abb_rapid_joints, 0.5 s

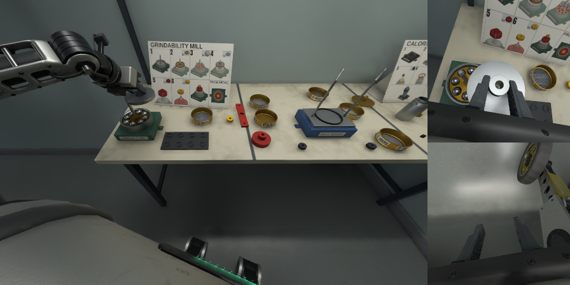R joints -39 15 5 77 -141 33 -55, 94 -327 488, 18 10 -98, -50 87 0, 50. L joints 67 90 -65 120 -120 63 52, 464 430 1013, 65 17 -74, 25 -97 0, 31. Torso joints 403. Base. Camera 114 26 1272, 61 21 -76, 33 -94 0
T_ROB_R: MoveAbsJ [-38.6,15.3,5.4,77.4,-141.3,33.3,-55.0], vmax, fine, tool0;
T_ROB_R: g_MoveTo 50.1;
T_ROB_L: MoveAbsJ [67.5,90.2,-65.0,119.9,-120.3,63.2,51.5], vmax, fine, tool0;
T_ROB_L: g_MoveTo 31.0;
Set_torso [403.0];
Set_base [0.0,0.0,0.0];

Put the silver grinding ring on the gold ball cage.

T_ROB_R: MoveAbsJ [-38.6,15.3,5.4,77.2,-141.1,33.1,-55.1], vmax, fine, tool0;
T_ROB_L: MoveAbsJ [66.0,94.8,-65.0,111.7,-113.5,55.4,40.1], vmax, fine, tool0;
T_ROB_L: g_MoveTo 20.9;
Set_base [0.3,-0.1,0.0];
